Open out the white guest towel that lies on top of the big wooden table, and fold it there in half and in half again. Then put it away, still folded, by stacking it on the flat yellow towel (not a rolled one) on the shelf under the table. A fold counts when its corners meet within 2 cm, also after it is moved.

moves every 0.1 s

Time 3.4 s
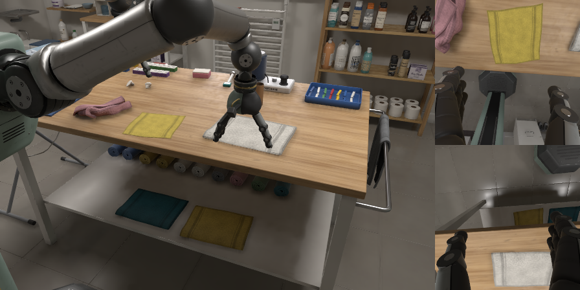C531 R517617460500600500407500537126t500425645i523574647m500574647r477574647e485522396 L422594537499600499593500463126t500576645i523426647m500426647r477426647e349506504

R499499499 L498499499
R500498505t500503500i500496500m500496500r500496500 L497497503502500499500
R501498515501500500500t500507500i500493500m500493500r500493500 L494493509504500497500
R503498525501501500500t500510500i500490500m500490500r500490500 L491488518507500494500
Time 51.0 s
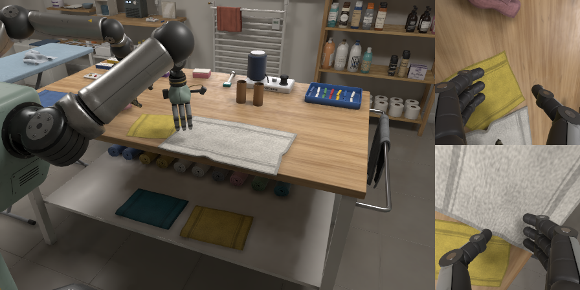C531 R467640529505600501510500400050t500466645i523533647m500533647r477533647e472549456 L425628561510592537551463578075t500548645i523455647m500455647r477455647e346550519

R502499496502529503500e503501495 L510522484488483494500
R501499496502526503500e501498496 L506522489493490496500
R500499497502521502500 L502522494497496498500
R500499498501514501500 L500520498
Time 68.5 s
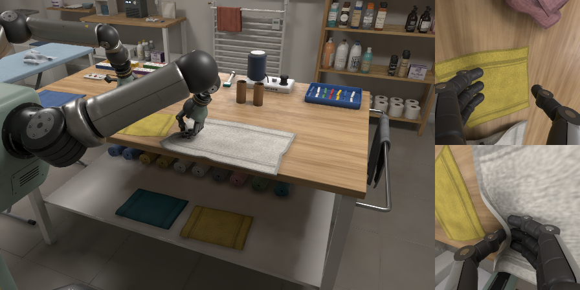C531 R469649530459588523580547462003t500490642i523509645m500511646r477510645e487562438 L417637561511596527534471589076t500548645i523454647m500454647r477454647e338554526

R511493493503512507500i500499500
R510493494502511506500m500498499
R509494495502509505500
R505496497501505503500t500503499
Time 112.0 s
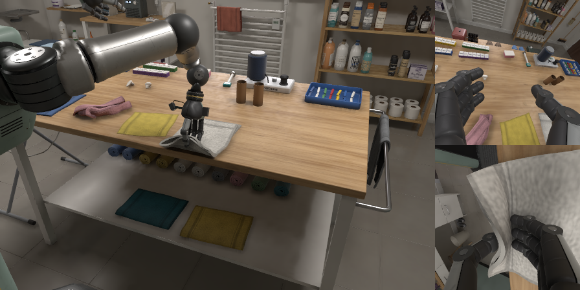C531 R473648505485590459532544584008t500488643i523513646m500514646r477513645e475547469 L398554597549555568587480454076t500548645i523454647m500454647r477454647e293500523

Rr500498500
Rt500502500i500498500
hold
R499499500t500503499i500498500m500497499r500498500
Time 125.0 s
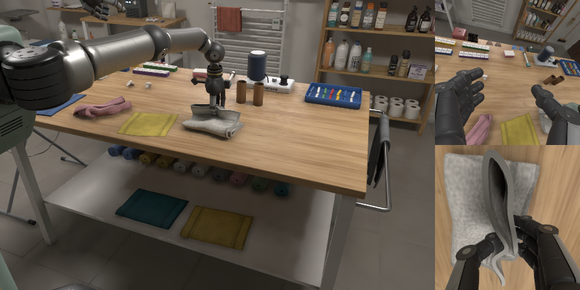C531 R496642556500600503523497597005t500491643i523510646m500514648r477506645e452558489 L398554597549555568587480454076t500548645i523454647m500454647r477454647e293499523

hold
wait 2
R500499499501501499500t500503499i500498499m500493498r500501501e496507502
R501499501502502499500t500494501i500506500m500501499r500509502
R500500501502502499500t500482502i500516501m500511499r500517502
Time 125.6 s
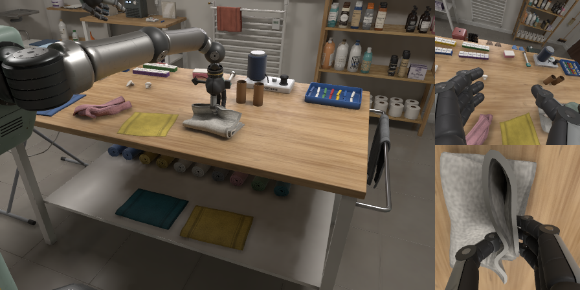C531 R497642557501600504524496597008t500489643i523512646m500515647r477510646e452559489 L398554597549555568587480454076t500548645i523454647m500454647r477454647e293500523

R500499502502502499500t500477502i500519500m500515499r500518501
R500500501502502500500t500481501i500515500m500515500r500517500
R499500501502502500500m500509500
R499500501502502499500i500504500m500504500
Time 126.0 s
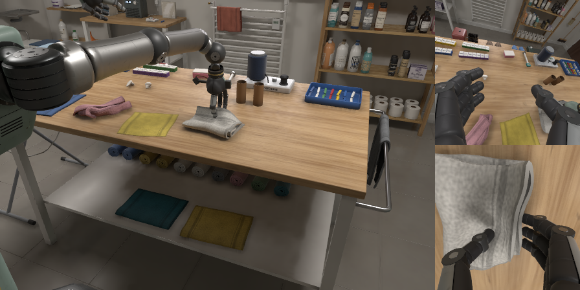C531 R497642559502600507527493596043t500469645i523529647m500530647r477529647e451560489 L398554597549555568587480454076t500548645i523454647m500454647r477454647e293500523

R500500501502502499500
R500500501502502499500
R500499502502502499500
R501497505504502499500e501500499
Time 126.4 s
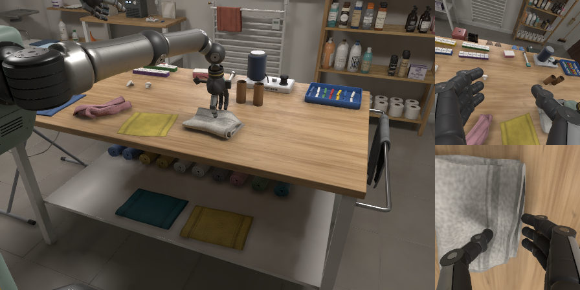C531 R498643561503599510530490595045t500468645i523530647m500531647r477530647e451561490 L398554597549555568587480454076t500548645i523454647m500454647r477454647e293500523

R502494507505502498500e504495498
R501487504504502498500e504491498
R499482499e504488498
R498480496501500500500e504488498
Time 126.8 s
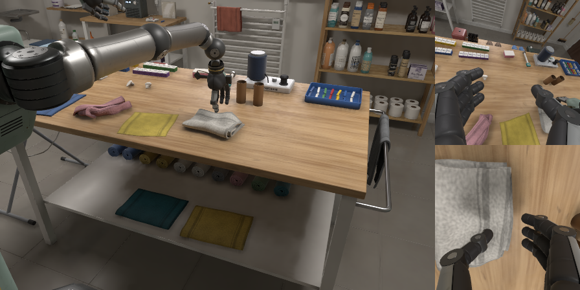C531 R499637564505599514532485594045t500468645i523530647m500531647r477530647e453557489 L398554597549555568587480454076t500548645i523454647m500454647r477454647e293499523

R497483495e503490498
R497490495e500496499
Re499501501
hold
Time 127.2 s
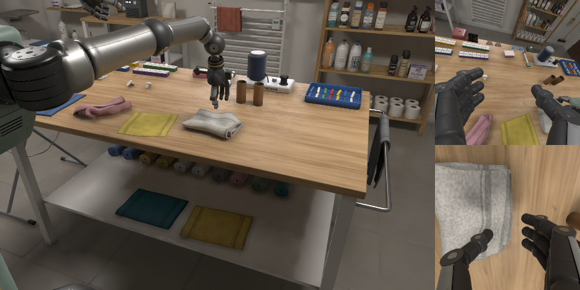C531 R499634563505599515532485594045t500468645i523530647m500531647r477530647e454554488 L398554597549555568587480454076t500548645i523454647m500454647r477454647e293499523

hold
R494500489498501501500t500499500i500502500m500501500r500502500
R489503480495502502500t500495500i500505500m500505500r500505500
R487506475493503503500t500493500i500507500m500507500r500508500
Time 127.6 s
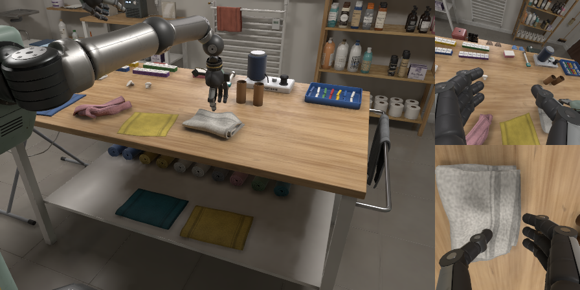C531 R497635558503599509534490594050t500466645i523533647m500533647r477533647e457552486 L398554597549555568587480454076t500548645i523454647m500454647r477454647e293500523

R487508474492503503500i500506500r500506500
R488510478493502502500
R492512483496501501500
R494513487498500501500
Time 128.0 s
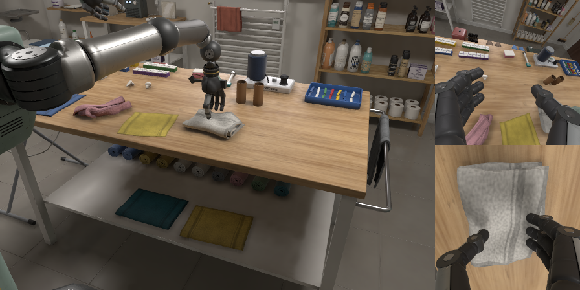C531 R493640551501600501536498593058t500461645i523537647m500537647r477537647e460552484 L398554597549555568587480454076t500548645i523454647m500454647r477454647e293500523

R495512489498500501500
R496507493
hold
hold
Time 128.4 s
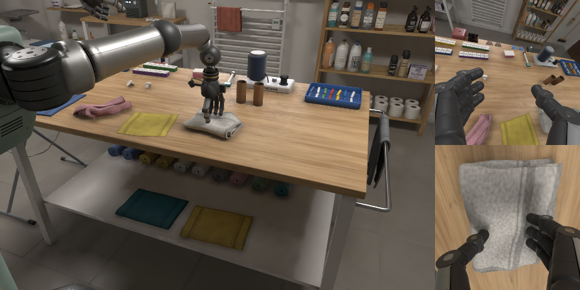C531 R492643549500600500536500593059t500461645i523538647m500537647r477537647e462553483 L398554597549555568587480454076t500548645i523454647m500454647r477454647e293500523

hold
R499500497
R499502497
R499504497
R498504498
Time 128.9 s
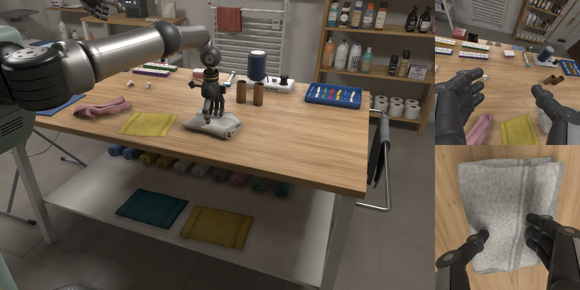C531 R492644549500600500536500593059t500461645i523538647m500537647r477537647e462554483 L398554597549555568587480454076t500548645i523454647m500454647r477454647e293500523

R498504498
R498504498
R498504498
R498504498
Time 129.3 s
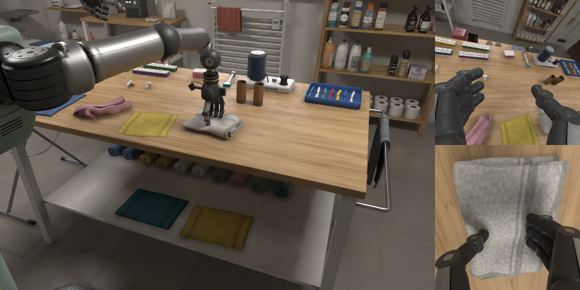C531 R492646549500600500536500593059t500461645i523538647m500537647r477537647e461556483 L398554597549555568587480454076t500548645i523454647m500454647r477454647e293500523

R498504498
R498504498
R498498498r500501500
hold
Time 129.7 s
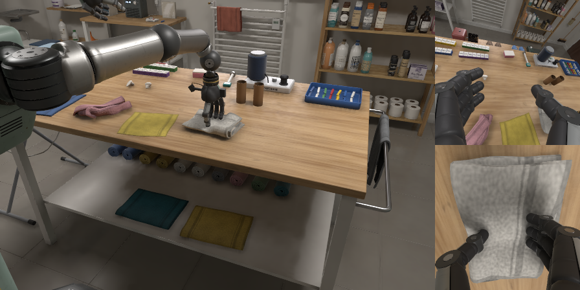C531 R492647549500600500536500593059t500460645i523538646m500537647r477537647e461556483 L398554597549555568587480454076t500548645i523454647m500454647r477454647e293500523

Ri500501500m500501500
hold
hold
Rm500501499
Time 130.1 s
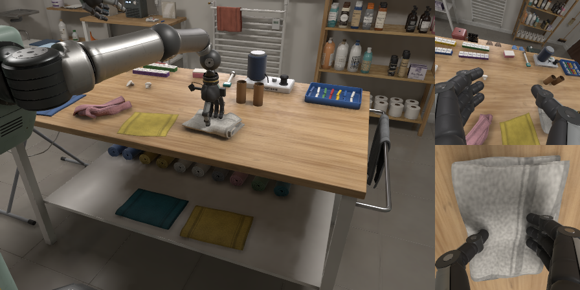C531 R492646549500600500536500593060t500460645i523538646m500538647r477538647e461556483 L398554597549555568587480454076t500548645i523454647m500454647r477454647e293500523

hold
hold
R499500497m500501500r500501500
R501501494500505500500
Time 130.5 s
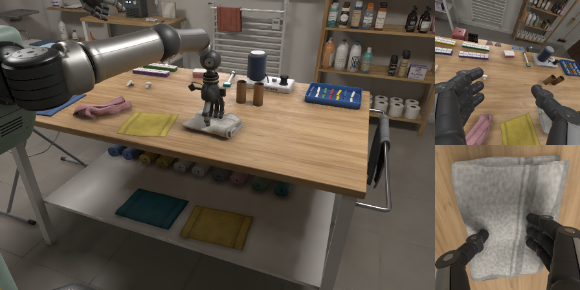C531 R492646549500600500536500593060t500460645i523538646m500538646r477538647e461556483 L398554597549555568587480454076t500548645i523454647m500454647r477454647e293500523

R504501491500511500500m500500501
R507501489500515500500
R508501487500517500500
R507501486500518500500
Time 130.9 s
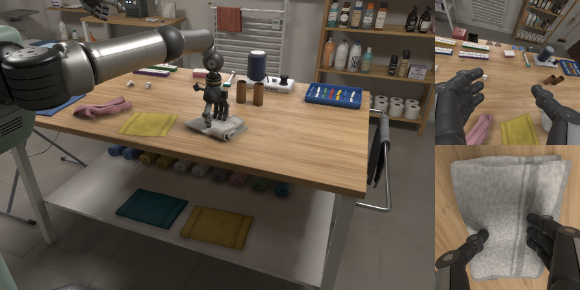C531 R495647546500600500555500584060t500460645i523538646m500538647r477539646e465557480 L398554597549555568587480454076t500548645i523454647m500454647r477454647e293500523

R507501486500519500500t500499500
R507501485500519500500i500500501
R507502483499518500500
R506502481499518500500
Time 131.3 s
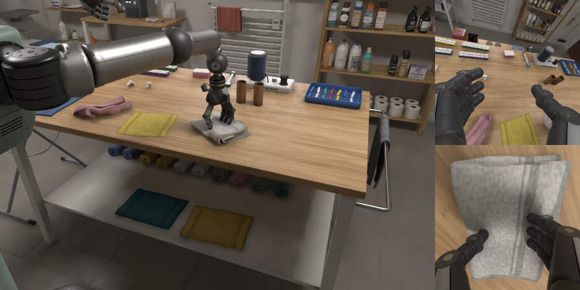C531 R499647541500600500576500565060t500460645i523538647m500538647r477539646e471557475 L398554597549555568587480454076t500548645i523454647m500454647r477454647e293500523

R505502481500519500500m500499500
R505502480500519500500
R505502480499519500500r500499501
R504502481499518500500
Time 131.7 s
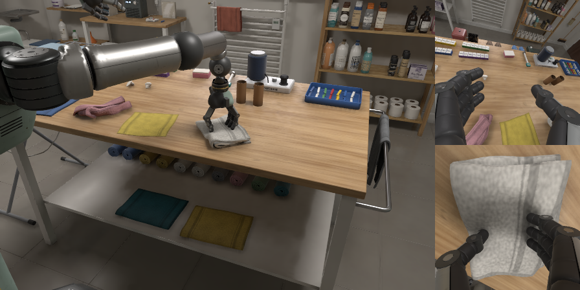C531 R502647534501600500591499541060t500460645i523538647m500538647r477538647e478557466 L398554597549555568587480454076t500548645i523454647m500454647r477454647e293500523

R503502483499518501500i500501500
R503502483499519501500
R502502483499519500500
R501502485500516500500i500501500
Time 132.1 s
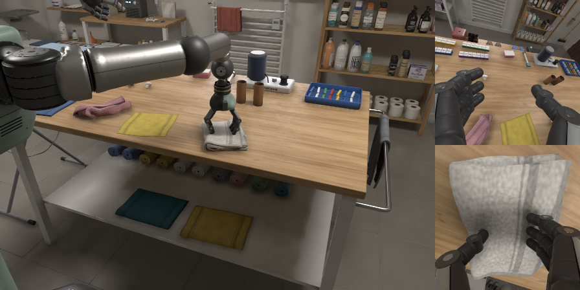C531 R503647528501600500599499515060t500460645i523538647m500538647r477538647e483559459 L398554597549555568587480454076t500548645i523454647m500454647r477454647e293500523

R501502488500513500500
R501502492499508501500i500501499r500500499
R500502495499503501500
R499502497m500501500
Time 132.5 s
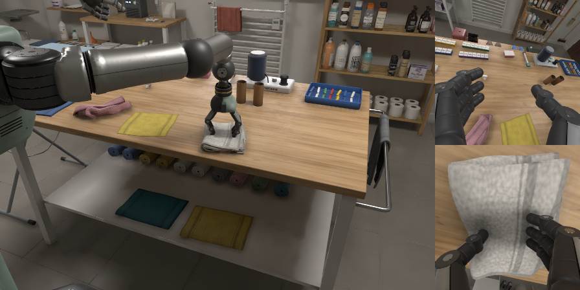C531 R504647525500600500600500502060t500460645i523538646m500537647r477538646e484559456 L398554597549555568587480454076t500548645i523454647m500454647r477454647e293500523

hold
hold
R499494497i500501501
R499485497t500500499e500488503
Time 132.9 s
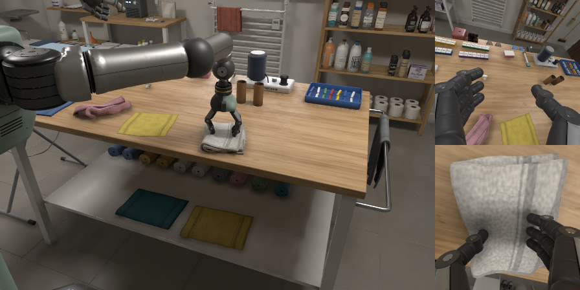C531 R504645525500600500600500502060t500460645i523538646m500538647r477538646e484559456 L398554597549555568587480454076t500548645i523454647m500454647r477454647e293500523

R499486498t500501500i500501501m500501500e499486503
Re498494505
Ri500499500
hold
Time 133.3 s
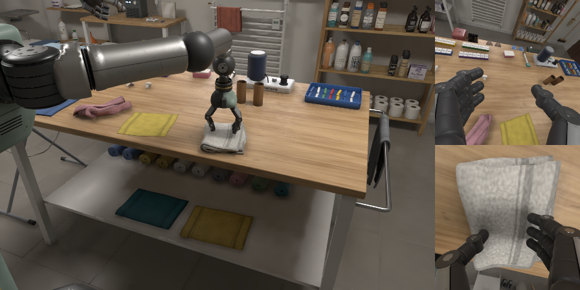C531 R504643524500600500600500502060t500461645i523539647m500538647r477538646e485555456 L398554597549555568587480454076t500548645i523454647m500454647r477454647e293499523

hold
hold
R498498500
R498498501
hold
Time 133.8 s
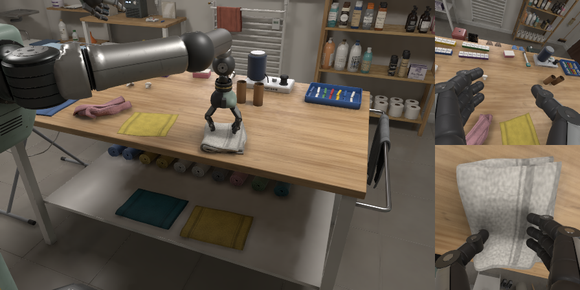C531 R504643525500600500600500502060t500461645i523538647m500538647r477538646e484555457 L398554597549555568587480454076t500548645i523454647m500454647r477454647e293499523

hold
R502492495t500501500m500499500r500499500
R505486490t500504500i500496500m500496500r500496500e503490494
R508488486t500508500i500492500m500492500r500492500e504486491
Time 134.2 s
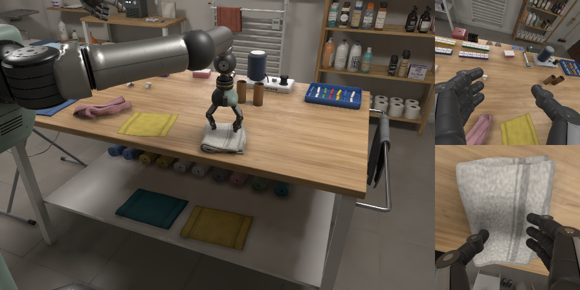C531 R505640523500600500600500502058t500462645i523538647m500537647r477537646e485553455 L398554597549555568587480454076t500548645i523454647m500454647r477454647e293499523

R509493484t500510500i500489500m500490500r500490500e504491491
R510496483500500501500t500512500i500488500m500489500r500489500e504496491
R510499483t500501500i500499500m500499500r500499500e504498491
R511500483500500501500t500505499i500498499m500497499r500498500e503498493
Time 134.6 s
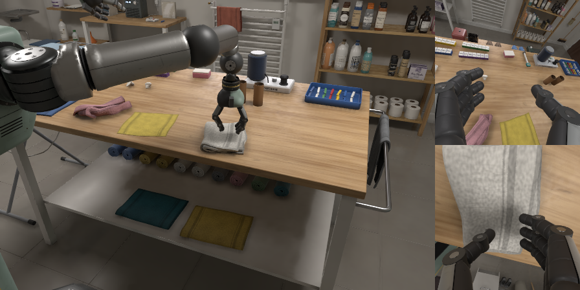C531 R510639516499600500600501502038t500471645i523527647m500527647r477527646e488550449 L398554597549555568587480454076t500548645i523454647m500454647r477454647e293500523

R510500483500499502500t500502500i500497500m500498500r500498500e503496492
R509501483t500505500i500495500m500495500r500496500
R508502486t500504500i500495500r500496500
R506504489t500501500i500499500m500499500r500499500
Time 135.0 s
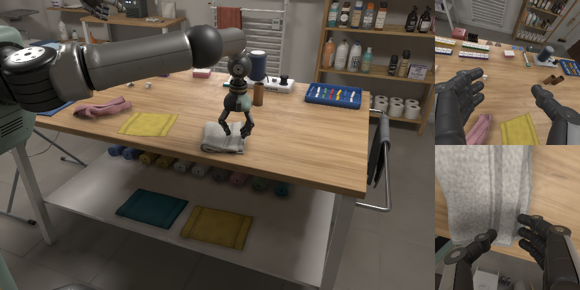C531 R515640510497600500600503503032t500475645i523524647m500524646r477524646e490549444 L398554597549555568587480454076t500548645i523454647m500454647r477454647e293500523

R503506492t500505499i500498500m500498500r500498500
R501504495t500501500i500499500
Rt500502500r500499500
Rt500500501
Rr500499500
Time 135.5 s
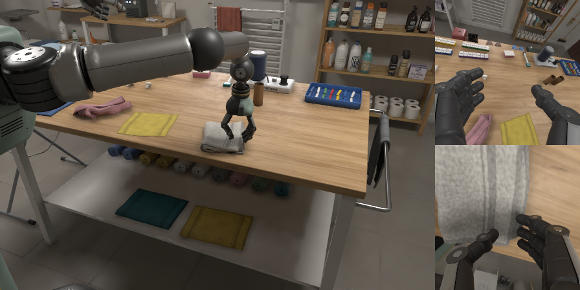C531 R516642508497600500600503503028t500477645i523522647m500522646r477523646e490550442 L398554597549555568587480454076t500548645i523454647m500454647r477454647e293500523

R499499500500500501500
R501499502499500508500
R504499503499500514500
R503499503499500514500
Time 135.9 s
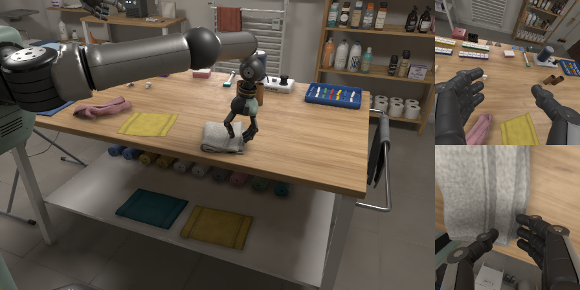C531 R518642508483599498598517503028t500477645i523522647m500522646r477522646e487552450 L398554597548555568587480454076t500548645i523454647m500454647r477454647e293500523

R501500502500501510500e479511540
R500502500500501508500e478511537
R501498500500500507500
R501496501501499504500
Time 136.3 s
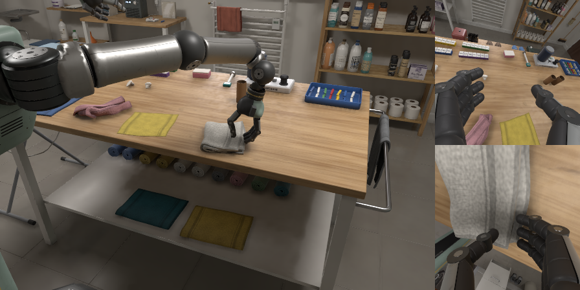C531 R518642510471596498596529503028t500477645i523522647m500522646r477522646e478557466 L398554597549555568587480454076t500548645i523454647m500454647r477454647e293500523

R499499499
R498505494e504501496
R497506493e505500493
R497505494e504500494
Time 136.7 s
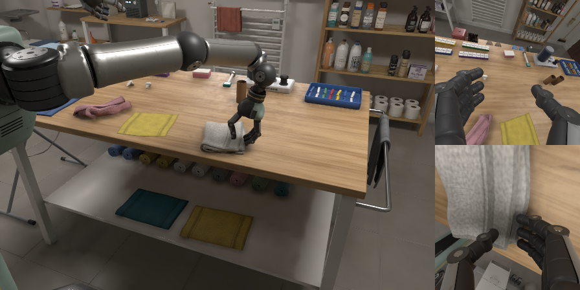C531 R519645508471596499595529503028t500477645i523522647m500522646r477522646e479557465 L398554597549555568587480454076t500548645i523454647m500454647r477454647e293500523

R497504495e504500496
R497502497e502500498
hold
R498495497
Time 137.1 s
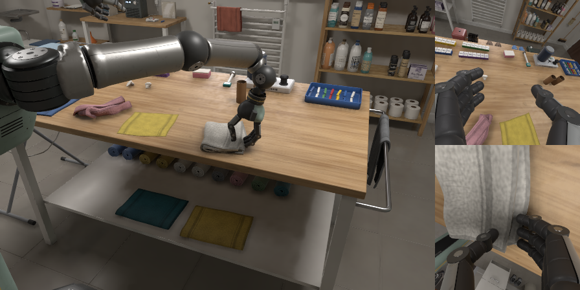C531 R519646508471596499596529503028t500477645i523522647m500522646r477522646e480556463 L398554597549555568587480454076t500548645i523454647m500454647r477454647e293500523

R499490495
R499488495
R499488495
R498492497
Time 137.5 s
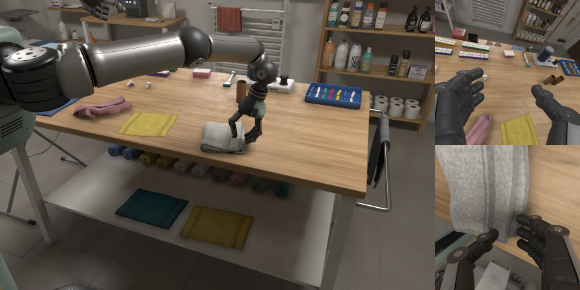C531 R519641506471596499596529503028t500477645i523522647m500522646r477522646e481553461 L398554597549555568587480454076t500548645i523454647m500454647r477454647e293500523

hold
hold
hold
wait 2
R497499498
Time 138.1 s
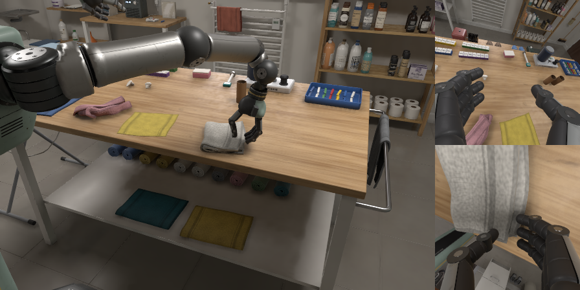C531 R519641506471596499596529503028t500477645i523522647m500522646r477522646e481553461 L398554597549555568587480454076t500548645i523454647m500454647r477454647e293500523

R497499497
hold
R497498498
hold
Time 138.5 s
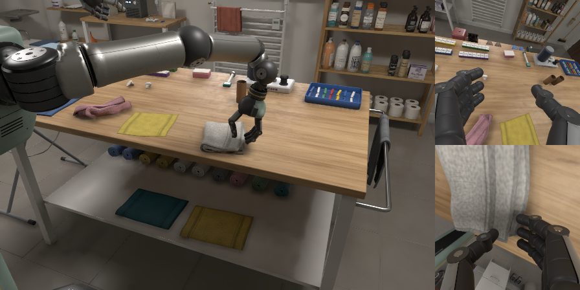C531 R519641506471596499596529503028t500477645i523522647m500522646r477522646e482553461 L398554597549555568587480454076t500548645i523454647m500454647r477454647e293500523

hold
R497502488500501496500e513495476
R497503480500500492500e525489451 Le502501502
R500501476501500489500
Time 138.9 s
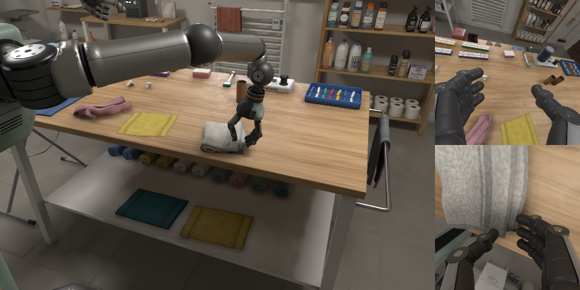C531 R519642501479598499598521503028t500477645i523522647m500522646r477522646e488550449 L398555597549555568587480454076t500548645i523454647m500454647r477454647e293499523

R498502474500500487500
R498503480501500488500
R497508484500500491500
R498512490500500495500
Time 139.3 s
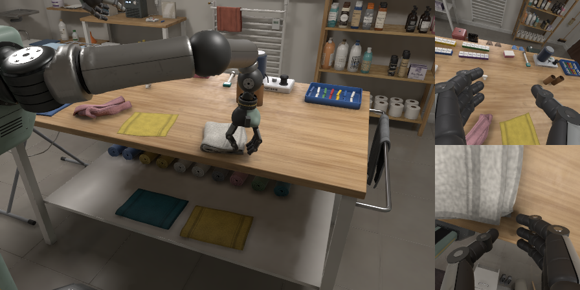C531 R520645492494600500600506503028t500477645i523522647m500522646r477522646e494549430 L398554597549555568587480454076t500548645i523454647m500454647r477454647e293500523

R499514497
R500510502
R500503506
R501499506
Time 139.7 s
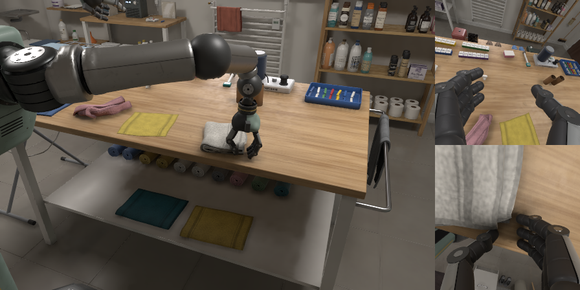C531 R520649494495600499600505503028t500477645i523522647m500522646r477522646e494551431 L398554597549555568587480454076t500548645i523454647m500454647r477454647e293500523

R501498505
R501499505
R502499505
R502498505
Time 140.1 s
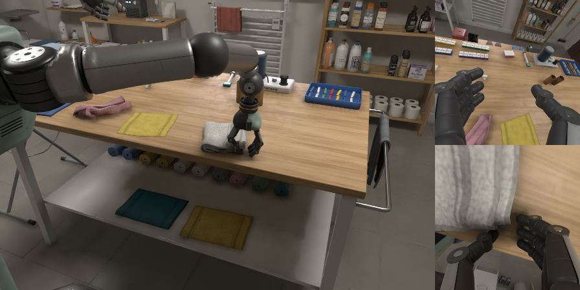C531 R521649496495600500600505503028t500477645i523522647m500522646r477522646e493551434 L398554597549555568587480454076t500548645i523454647m500454647r477454647e293500523

R502498505
R501499503
hold
hold
hold
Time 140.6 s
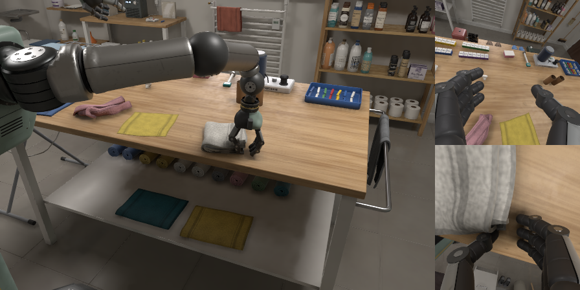C531 R522649498495600500600505503028t500477645i523522647m500522646r477522646e492551437 L398554597549555568587480454076t500548645i523454647m500454647r477454647e293500523

hold
hold
R500498500
hold
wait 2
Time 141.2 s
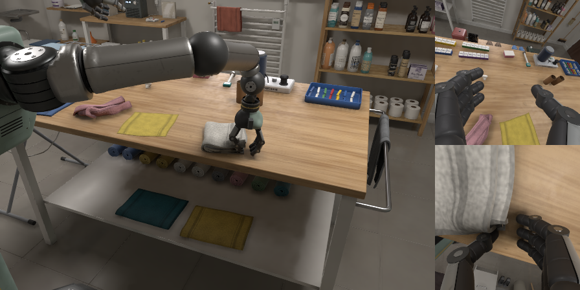C531 R523649498495600500600505503028t500477645i523522647m500522646r477522646e492551437 L398554597549555568587480454076t500548645i523454647m500454647r477454647e293500523

R498499495
R497499492
R497498490
R497498490
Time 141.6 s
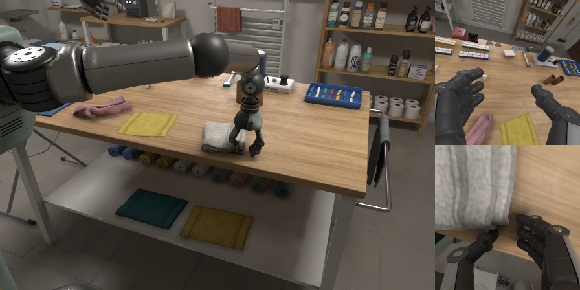C531 R522649495495600500600505503028t500477645i523522647m500522646r477522646e493551434 L398554597549555568587480454076t500548645i523454647m500454647r477454647e293500523

R497497491
R497496491500500501500
R499492492500500506500
R500488494499500511500
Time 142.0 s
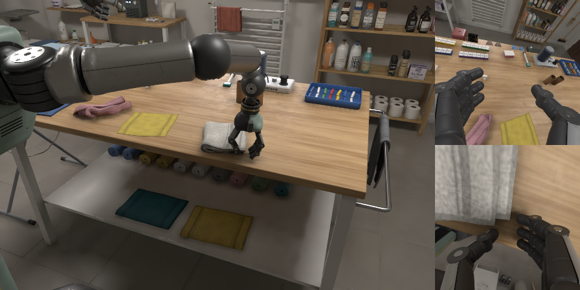C531 R522647492491600500600509503028t500477645i523522647m500522646r477522646e494551431 L398554597549555568587480454076t500548645i523454647m500454647r477454647e293500523

R500486496499500512500
R499487498500500511500
R499491499500500507500
hold
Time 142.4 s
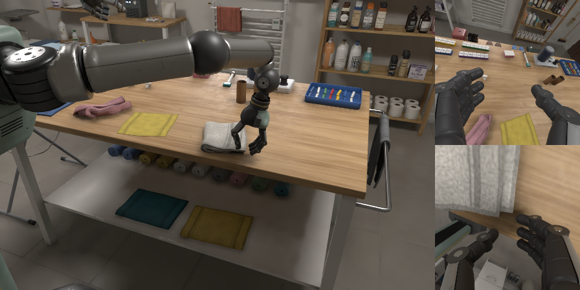C531 R522643491476597499597524503028t500477645i523522647m500522646r477522646e492551438 L398554597549555568587480454076t500548645i523454647m500454647r477454647e293500523

hold
hold
hold
hold
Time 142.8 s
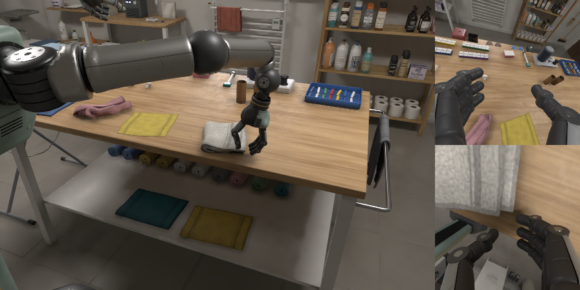C531 R522643491475597499597525503028t500477645i523522647m500522646r477522646e492551438 L398554597549555568587480454076t500548645i523454647m500454647r477454647e293500523

R496498507500503497500
R493498515500506495500
R491497518500508494500
R491498518500508493500e499496503
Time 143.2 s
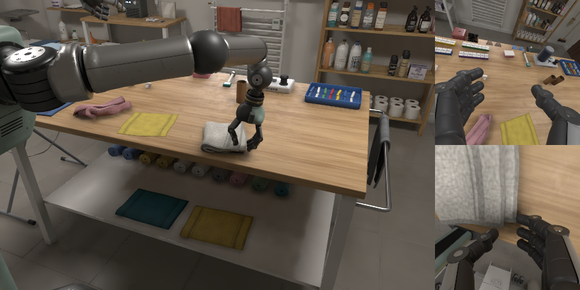C531 R520642497483598501598517494028t500477645i523522647m500522646r477522646e492550438 L398554597549555568587480454076t500548645i523454647m500454647r477454647e293500523

R493501515500506495500
R494503511500504497500
R495506507500502498500
R496507504
